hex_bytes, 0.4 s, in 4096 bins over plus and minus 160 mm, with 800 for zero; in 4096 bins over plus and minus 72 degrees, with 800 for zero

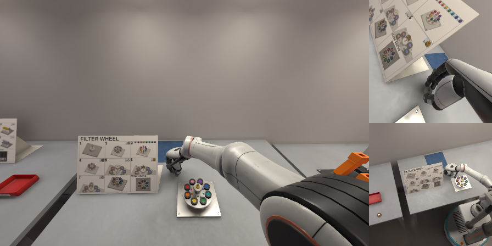R -57 587 507, 1 100 0, -58 0 82, 21, tips 21 45 176, 34 87 178, 9 87 178, -14 60 80, -31 59 72. Base. Camera 629, 0 47 88, 100 0 0

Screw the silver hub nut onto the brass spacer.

7E07B97D38078037A0F5380181D7F27FB7E57F5800800800800800800800800800800800800
